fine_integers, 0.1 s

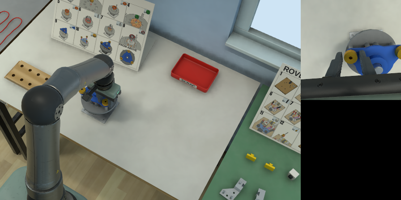R 450 62 952, 0 0 -100, -1 100 0, 34. Base. Camera -184 -446 2303, 46 24 -86, 51 -86 3
45049,6218,95201,156,-31396,12,3438,0,0,0

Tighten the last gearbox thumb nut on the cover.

45047,6226,95204,27,-31396,12,38,2,9,0
